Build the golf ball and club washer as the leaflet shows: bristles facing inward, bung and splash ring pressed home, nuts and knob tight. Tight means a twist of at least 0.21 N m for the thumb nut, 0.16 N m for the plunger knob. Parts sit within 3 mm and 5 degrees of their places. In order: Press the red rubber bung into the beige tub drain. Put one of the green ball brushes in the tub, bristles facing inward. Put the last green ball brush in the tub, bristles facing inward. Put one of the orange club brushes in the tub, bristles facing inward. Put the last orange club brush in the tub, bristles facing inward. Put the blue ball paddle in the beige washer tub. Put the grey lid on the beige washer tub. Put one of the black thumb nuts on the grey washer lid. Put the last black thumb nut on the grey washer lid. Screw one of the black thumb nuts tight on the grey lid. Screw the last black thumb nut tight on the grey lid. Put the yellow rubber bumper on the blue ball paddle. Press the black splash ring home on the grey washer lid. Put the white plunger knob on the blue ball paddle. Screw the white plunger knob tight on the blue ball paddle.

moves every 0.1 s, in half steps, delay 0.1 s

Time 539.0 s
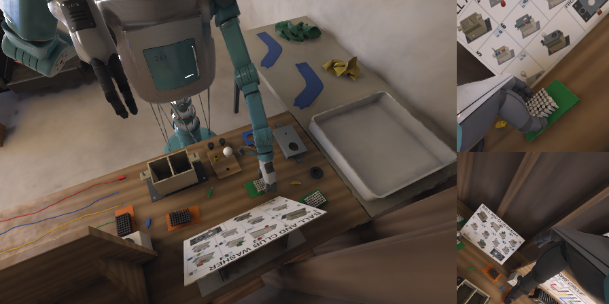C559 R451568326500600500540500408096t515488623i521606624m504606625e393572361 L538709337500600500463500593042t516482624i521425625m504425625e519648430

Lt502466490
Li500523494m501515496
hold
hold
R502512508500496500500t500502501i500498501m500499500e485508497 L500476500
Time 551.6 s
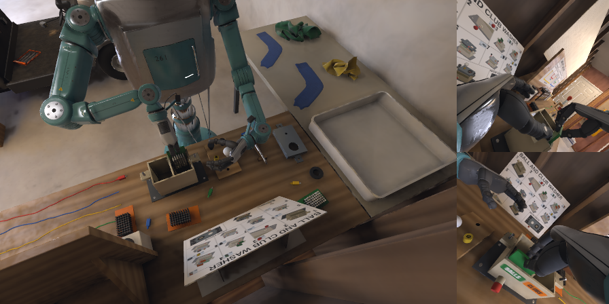C559 R449675357502600495537495407000t515538624i522552625m504553624e367631365 L484668351400500503503500600080t515500625i521406626m504406625e516659442

R501522502
R501518502
R500510500
hold
R500502500
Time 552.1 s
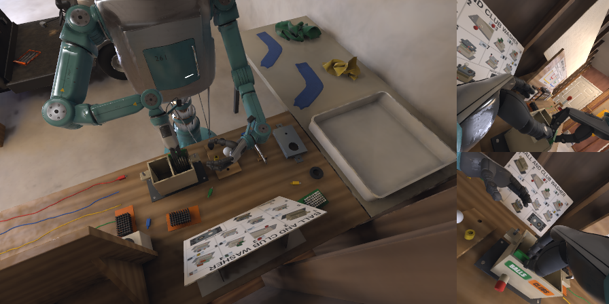C559 R449678357502600495537495407000t515537624i521552625m504553624e367633366 L484668351400500503503500600080t515500625i521406626m504406625e516659442

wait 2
Rt502516494i498487494m501495498
R500500500t501500500i500499500m500499500
R500498500t500499500i501501500m500501500
Rt500499500i501501500m500502500
R500496500t500499499i500502499m500502499
R499490498t500501500i500500499m500500499
R501466497t500495500i500507500m500506500
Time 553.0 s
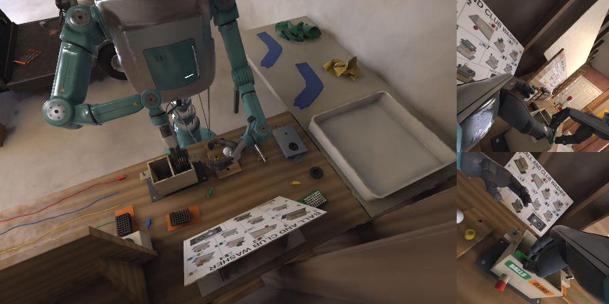C559 R449678357502600495537495407005t515534624i522554625m504555624e367632366 L484668351400500503503500600080t515500625i521406626m504406625e516659442

R504446491502504499500t500497500m500505500
R517448459503514501500t500492500i500511500m500510501
R529464422504524503500t500497500i499504500m500504501e542472481
R539480398505528502500t500493500i499507500m500507500e556474482
R543486396504528500500t500497500i500503500m500503500e561480486
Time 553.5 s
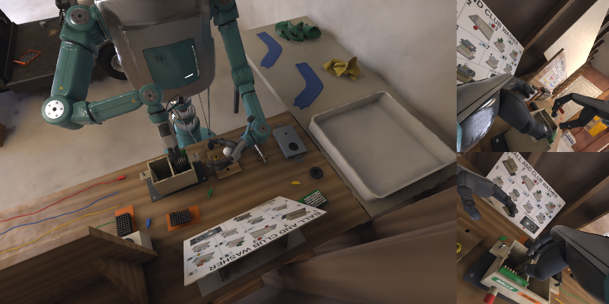C559 R453667346501600497526497403021t515528624i521564625m504564625e375626362 L484668351400500503503500600080t515500625i521406626m504406625e516659442

R536490414503526501500t500492500i500508500m500508500
R527492434503520501500t500488500i500512500m500512500
R515498463500512500500t500484500i500516500m500516500
Rt500482500i500517500m500517500
R500500500t500486500i500514500m500514500
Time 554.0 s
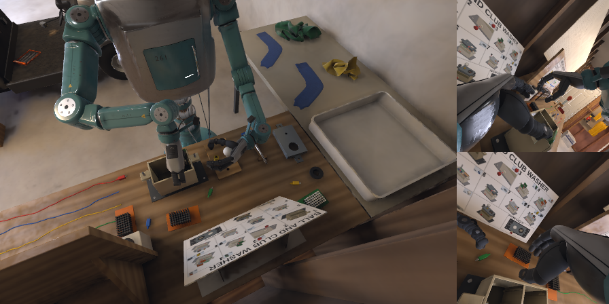C559 R460666329500600500508500400054t515512624i521581625m504581625e385624360 L484668351400500503503500600080t515500625i521406626m504406625e516659442

Rt500492500
hold
hold
B502502503
B509507511
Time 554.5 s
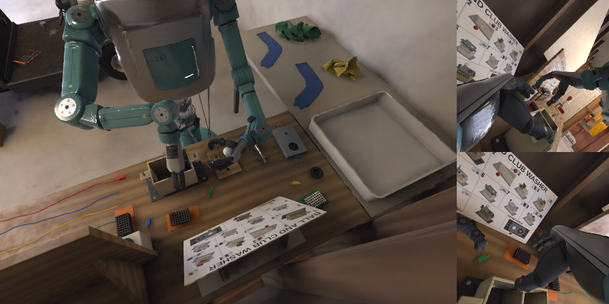C559 R460666329500600500509500400076t515501624i521592625m504592625e385624360 L484668351400500502502500600080t515500625i521406626m504406625e516659443

B520514524
B531521537
B539527547
B545532554
B549535559
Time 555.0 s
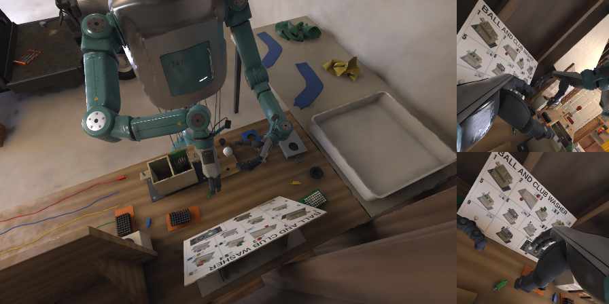C559 R499666324500600500523500403076t515501624i521592625m504592625e420624344 L519668349401500487487500599080t515500625i521406626m504406625e537659445

B550536561
B550536561
B547534557
B542530551
B535525543
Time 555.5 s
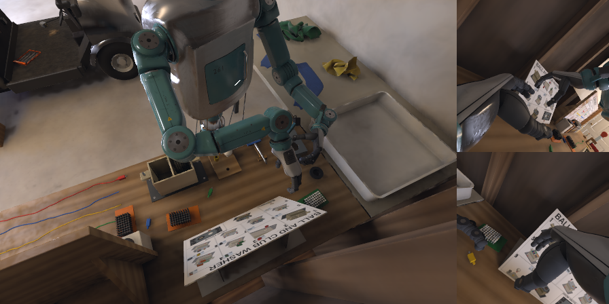C559 R559666327500600500544500410076t515501624i521592625m504592625e476624329 L573668357406500466466500594080t515500625i521406626m504406625e568659454

B526519533
B516512521
B507504508
hold
hold
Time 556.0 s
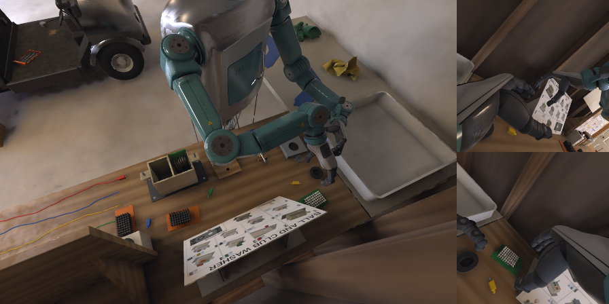C559 R576666331500600500550500414076t515501624i521592625m504592625e494624328 L588668362409500459459500591080t515500625i521406626m504406625e577659458

hold
hold
hold
hold
R517520485 L515500517
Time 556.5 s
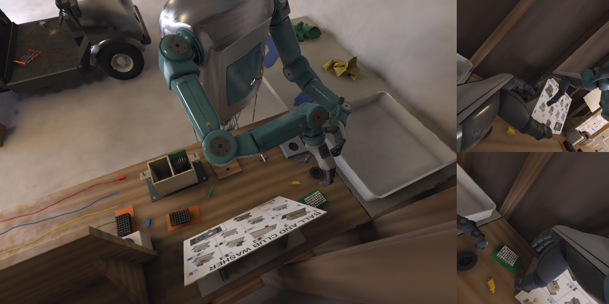C559 R575666331500600500550500414076t515501624i521592625m504592625e494624327 L587668361409500460460500591080t515500625i521406626m504406625e577659458

R536542470 L535500536
R549560459 L550500553
R553566454 L554500560
R547558460 L546502553
R537542467 L532502540
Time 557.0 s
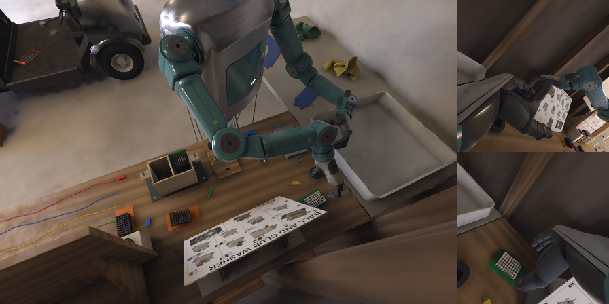C559 R587679321499600500550501414076t515501624i521592625m504592625e501627334 L599668374409500459459500591080t515500625i521406626m504406625e582658464

R519522481 L518500522
R508508494
hold
hold
hold
hold
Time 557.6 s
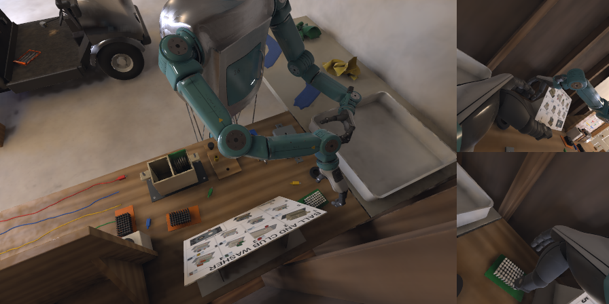C559 R590682319500600500550500414076t515501624i521592625m504592625e504628336 L601668377409500459459500591080t515500625i521406626m504406625e583658465

hold
R496524500
R491550500
R489574501500502500500e498526514
R493584499e504528521
R496586500e507530526
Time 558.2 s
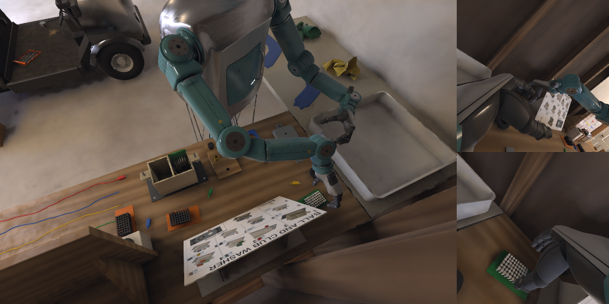C559 R588694319500600500550500413076t515501624i521592625m504592625e503633339 L601668376409500459459500591080t515500625i521406626m504406625e583658465

R498574501
R499554503
R499536503
R499516503
hold
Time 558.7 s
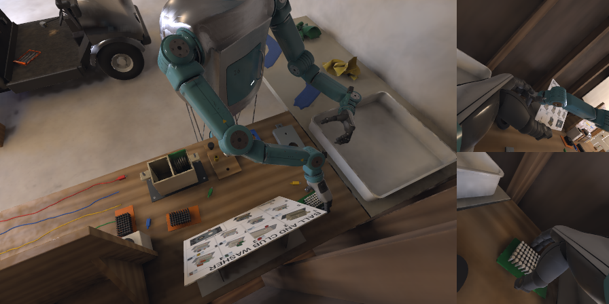C559 R588709320500600500550500413076t515501624i521592625m504592625e505638344 L601668377409500460460500591080t515500625i521406626m504406625e583658465

R499500498
Rt500504500i500497500m500497500
Rt500510500i500491500m500491500
Rt500513500i500488500m500488500
Rt500513500i500488500m500488500
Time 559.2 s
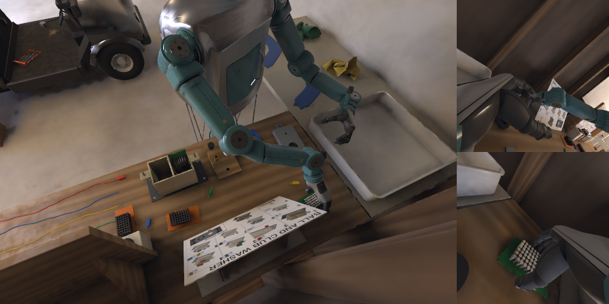C559 R588709319500600500550500413068t515505624i521588625m504589625e505638344 L601668377409500459459500591080t515500625i521406626m504406625e583658465

Rt500511500i500488500m500488500
Rt500510500i500488500m500488500
Rt501503500i500497500m500499500
Rt502518497i500491498m500497498
Rt503531492i499484496m500493497
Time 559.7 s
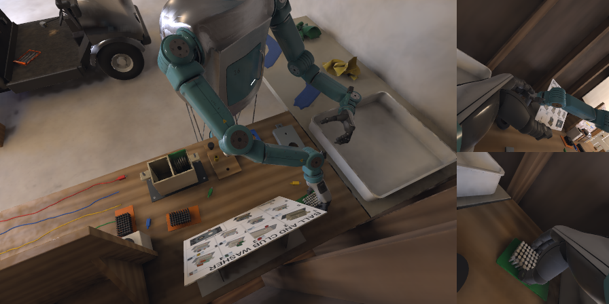C559 R588709319500600500550500413044t515516625i521575626m504575626e505638344 L601668377409500460460500591080t515500625i521406626m504406625e583658465

Rt503534490i499480494m501490497
Rt503535489i499476493m501487496
Rm501486496
hold
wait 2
R503482501 L510478477507498492500
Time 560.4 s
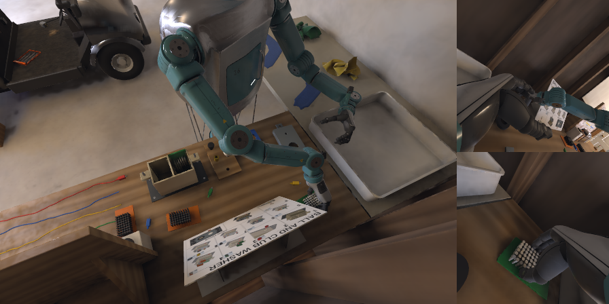C559 R588709319500600500550500413042t516518624i521575625m505575625e505638344 L601668377409500460460500591080t515500625i521406626m504406625e583658465

R503460501 L524456451514494484500t500494500i499504500m500503500
R504438498 L533440433521492475500t500499500i500501500
R502426499498498501500 L537438424524492472500t500495500i500506500m500507501
R498422505490494503500e491468469 L539434419523490470500t500492500i500509500
R493428513482488505500e490470472 L540434416523490470500t500490500i500510500m500507500
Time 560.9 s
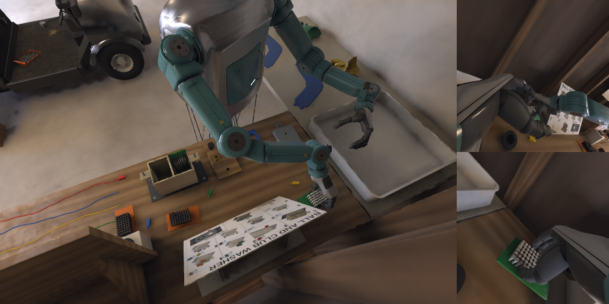C559 R588693320500600497551497414042t516518624i521575625m505575625e503633337 L609655359414526456453494588067t515494625i521413626m504412626e593646456

R491444518479484507500 L534434419525490469500t500491500i500509500
R491456518477482508500 L528434424525490469500t500497500i500504500m500507500
R492464520477480508500 L516438435525492469500t500498500i500505500
R491466518476482506500 L505442445522492468500t500498500i500505500m500505500
R491468518476482506500 L490444455521494467500t500497500i500505500m500506500
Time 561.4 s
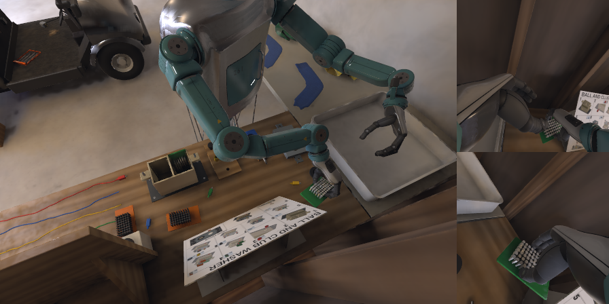C559 R585681324497597476565483426042t516518624i521575625m505575625e501628333 L616640341428557460445489583050t515486625i521423626m504421626e599624440

R492468520476482506500 L479444464521496467500t500496500i500505500m500506500
R492466520476482506500 L465444471521498467500t500496500m500505500
R491468521477482508500 L453448479519500467500t500495500i500503500m500504500
R491468521477482508500 L442450488518502466500t500495500e499460485
R491468521476482506500 L433454497518502466500t500493499i500505499m500503499e500460487
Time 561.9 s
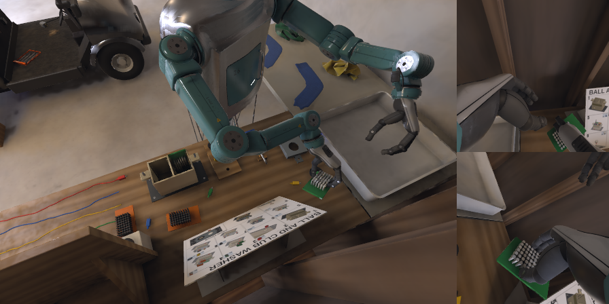C559 R583672328498589454577473442042t516518624i521575625m505575625e500625331 L607627335450582471441492580037t516480625i521429626m505428626e598612434

R492470520476482506500 L422458507518504466500t500498500i500500499m499500500
R491468518476482506500 L415460515519504467500i500499500
R492468520476482506500e503476492 L413462516519506467500m500499500
R492468520476482506500t502535489m500487497 L412464517518506466500
R491470518477482508500 L413464518518506466500
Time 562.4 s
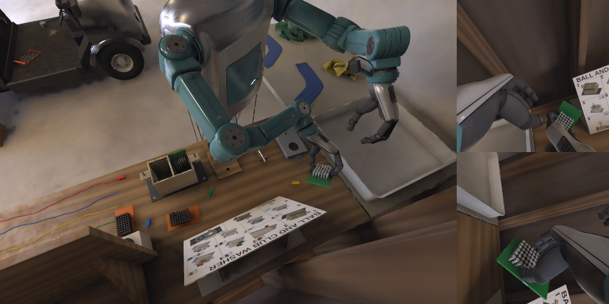C559 R581664333503577436587466463042t516518624i521575625m505575625e500620330 L586617338478597487442497581035t515478625i521429625m504428625e595603429

R490472516479482507500 L414464520519506467500e470442468
R491476514482486505500 L425470516517504473500e471436475
R494480510486490503500 L444480513513504477500e478442484
R497490506 L471490509e486466490
Le496488497
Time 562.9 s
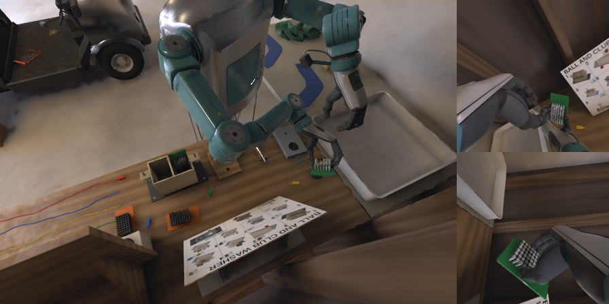C559 R579658335508567426591465478042t515518624i521575625m504575625e500617328 L570611343500600500445500583035t515478625i521429625m504428625e589590424

R502498499498500501500 L500500500500500500500
hold
R500498500
hold
hold
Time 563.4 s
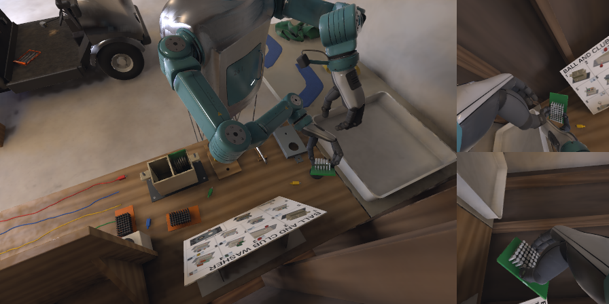C559 R579658335508566425591466479042t515518624i521575625m504575625e500617328 L570611343501600500444500583035t515478625i521429625m504428625e589589424

R499500503 L497500499
hold
hold
hold
B497498497
B490493488
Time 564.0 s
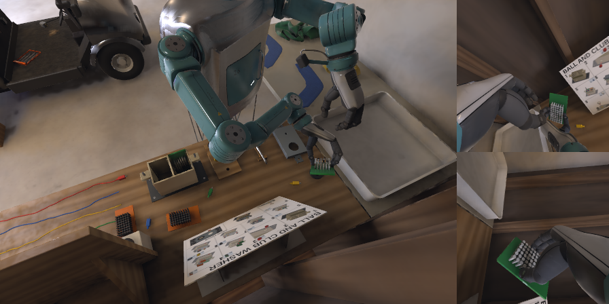C559 R579658335507566425591466479042t515518624i521575625m504575625e499617328 L570611343500600500445500583035t515478625i521429625m504428625e589589423

B479487477
B468481465
B459476455
R496498500 B452472447
B448470442
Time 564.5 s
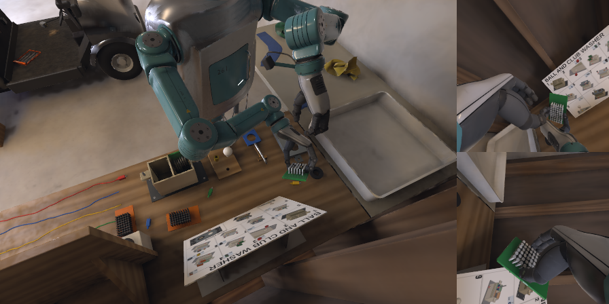C559 R547658329498566425588466467042t515518624i521575625m504575625e462617333 L539611338500600500455500589035t515478625i521429625m504428625e564589414

B446469440
B447470441
B450471444
B455474449
B462478457
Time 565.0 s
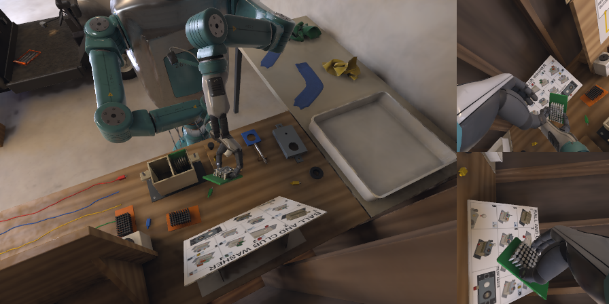C559 R488658328482566427579465449042t515518624i521575625m504575625e407617350 L482611338501600500476500597035t515478625i521429625m504428625e524589407

B471483467
B481489479
L505502497501500502500 B492495491
hold
L505502497
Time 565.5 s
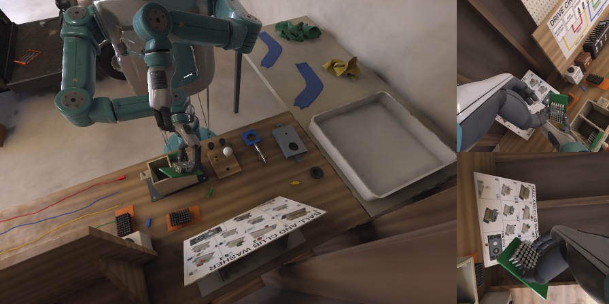C559 R464657332476566429574465442042t515518624i521575625m504575625e390617358 L459611342500600500485500599035t515478625i521429625m504428625e511589407

hold
hold
hold
hold
hold
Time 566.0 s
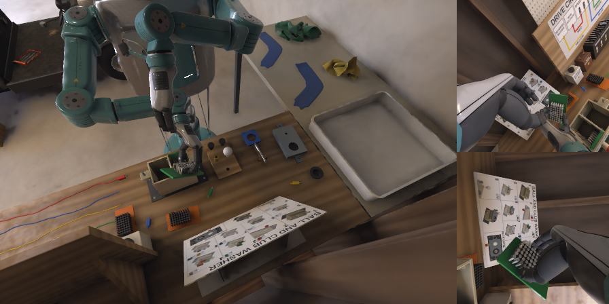C559 R465658331475566429574466442042t515518624i521575625m504575625e390617358 L460611342500600500485500599035t515478625i521429625m504428625e511589407

hold
R499500507494494505500 L504510503
R498502514488488511500 L507522505e519504506
R499504519482484514500 L513532507e527502508
R498506522479480516500 L514536509e527508508
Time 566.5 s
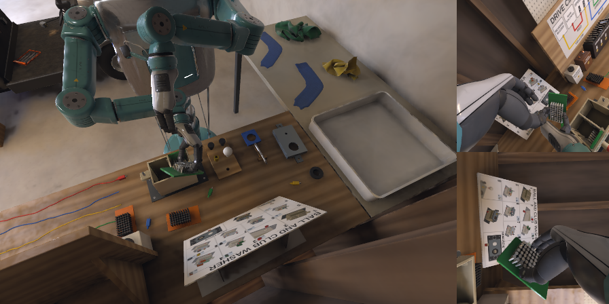C559 R465658333476561424579466448042t515518624i521575625m504575625e390617358 L461614342500600500485500599035t515478625i521429625m504428625e514590408

R497506524478478518500 L514540509
R496504522478480518500 L513536507
R496504522477480516500 L512530505
R497504524477478516500 L506520503
R497506524478478518500 L504512503
